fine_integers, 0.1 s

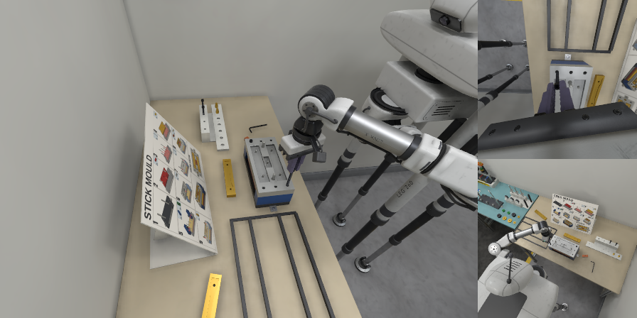R 549 93 1048, 0 0 -100, 97 25 0, 11. Base. Camera 813 497 1564, -16 -65 -74, -98 18 5
54897,9319,104752,19261,24806,53,1052,0,0,0

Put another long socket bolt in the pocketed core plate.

54896,9319,102719,19262,24807,45,1,5,-12,0
